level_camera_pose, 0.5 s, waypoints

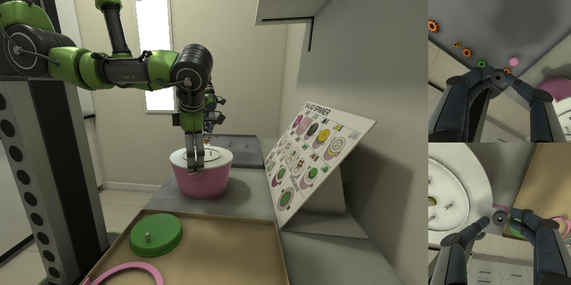R -56 201 473, 1 100 -6, 24 -6 -97, 34, tips 0 -26 145, 12 25 146, -12 25 146. L -26 193 843, -2 100 6, 44 6 -89, 17, tips 0 17 145, 12 -17 146, -12 -17 146. Base. Camera 336, 0 29 96, 100 1 0
R486550368501600494524494403034t500500500i500500500m500500500 L494548461498600506544506411017t500500500i500500500m500500500 B500500500

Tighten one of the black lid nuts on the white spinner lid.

Rm500501500 L491542429497600504566505425002t500493498i500507498m500506498
